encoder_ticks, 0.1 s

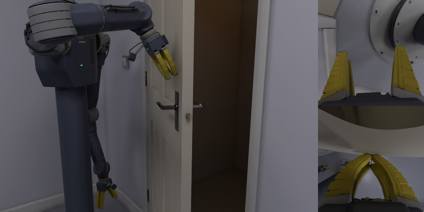R joints 95 54 -84 128 -133 94 -161, 552 -215 1136, 45 18 -87, 46 -89 6, 0. L joints -17 5 -11 36 0 -13 0, 42 257 269, 12 0 -99, -32 -95 -4, 110. Camera 757 -1214 1241, -24 95 -21, 97 24 -1
3129,2665,1093,3508,534,3117,219,0,1852,2100,1918,2452,2048,1904,2048,110

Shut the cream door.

3116,2624,1090,3431,515,3079,203,0,1852,2100,1918,2452,2048,1905,2048,110
